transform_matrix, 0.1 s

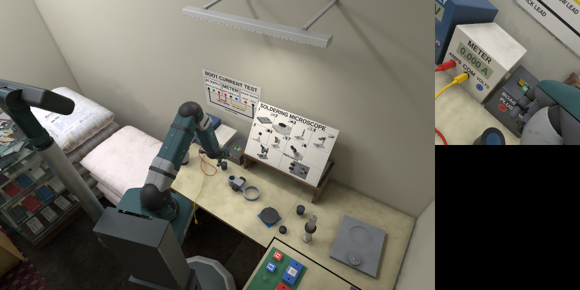R 584 -84 907, 2 8 -100, 95 -30 0, 38, tips 15 10 114, 15 82 114, 6 44 74. Base. Camera -416 -466 2156, 64 26 -72, 28 -95 -9
matrix: 0.302 0.953 0.022 0.584 0.950 -0.302 0.081 -0.084 0.083 -0.004 -0.997 0.907; gripper: 0.038; thumb: 0.015 0.010 0.114; index: 0.015 0.082 0.114; middle: 0.006 0.044 0.074
base: 0.000 0.000 0.000

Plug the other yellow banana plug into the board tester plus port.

matrix: 0.302 0.953 0.023 0.586 0.950 -0.303 0.079 -0.084 0.082 -0.002 -0.997 0.906; index: 0.015 0.082 0.113
